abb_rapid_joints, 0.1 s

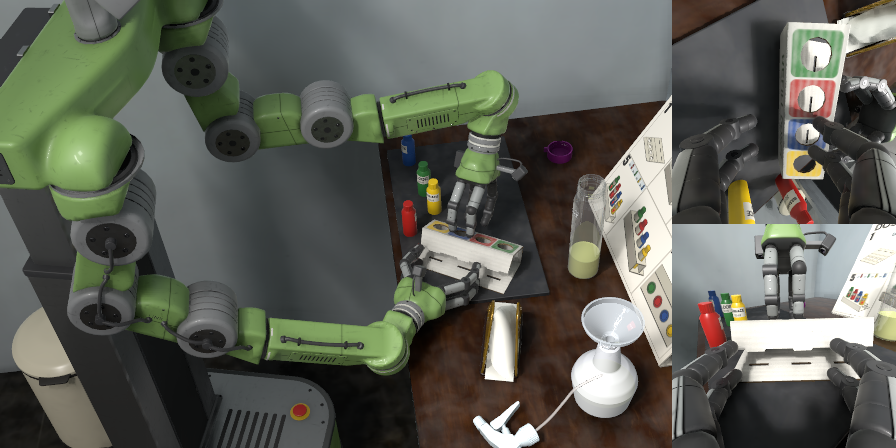R joints -16 -21 65 27 110 -64 0, 502 135 38, 31 94 -16, 95 -32 0, 100, tips 18 -58 146, 18 58 146, -18 58 146, -18 -58 147. L joints 15 11 66 18 76 -139 115, 537 230 62, -14 -42 -90, -28 -86 44, 60, tips 18 38 146, 18 -38 147, -18 -38 147, -18 37 146. Torso joints 630. Base. Camera 675 -1068 1358, -21 68 -70, 98 19 -11
T_ROB_R: MoveAbsJ [-15.8,-21.2,65.0,26.7,110.2,-64.1,-0.2], vmax, fine, tool0;
T_ROB_R: g_MoveTo 99.6;
T_ROB_R: Set_thumb [18.4,-57.5,146.2];
T_ROB_R: Set_index [18.4,58.1,146.4];
T_ROB_R: Set_middle [-18.4,58.5,146.2];
T_ROB_R: Set_ring [-18.4,-58.0,146.7];
T_ROB_L: MoveAbsJ [15.5,11.1,65.8,17.9,76.1,-139.4,114.7], vmax, fine, tool0;
T_ROB_L: g_MoveTo 59.9;
T_ROB_L: Set_thumb [18.4,38.3,146.5];
T_ROB_L: Set_index [18.4,-37.6,146.5];
T_ROB_L: Set_middle [-18.4,-37.7,146.7];
T_ROB_L: Set_ring [-18.4,36.6,146.1];
Set_torso [629.6];
Set_base [0.0,0.0,0.0];

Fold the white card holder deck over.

T_ROB_R: MoveAbsJ [-16.1,-20.8,63.9,26.2,109.6,-63.1,-1.5], vmax, fine, tool0;
T_ROB_R: g_MoveTo 99.9;
T_ROB_R: Set_thumb [18.4,-57.6,146.2];
T_ROB_R: Set_index [18.4,57.9,146.3];
T_ROB_R: Set_middle [-18.4,60.5,145.7];
T_ROB_R: Set_ring [-18.4,-49.8,146.9];
T_ROB_L: MoveAbsJ [15.5,11.4,65.7,17.2,77.0,-139.4,114.7], vmax, fine, tool0;
T_ROB_L: g_MoveTo 48.0;
T_ROB_L: Set_thumb [18.4,30.3,146.5];
T_ROB_L: Set_index [18.4,-29.6,146.5];
T_ROB_L: Set_middle [-18.4,-29.7,146.7];
T_ROB_L: Set_ring [-18.4,28.6,147.0];
Set_torso [628.7];
